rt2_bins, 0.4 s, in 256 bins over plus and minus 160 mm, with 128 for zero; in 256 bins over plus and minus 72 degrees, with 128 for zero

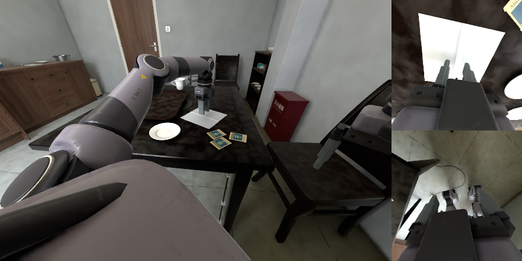R 435 12 876, 0 0 -100, 0 -100 0, 94. L 531 533 794, 0 -2 -100, -97 -25 0, 34. Camera 114 70 1081, 52 66 -55, 79 -62 0

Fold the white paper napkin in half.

0 128 128 128 128 128 128 0 129 128 128 128 128 128 163
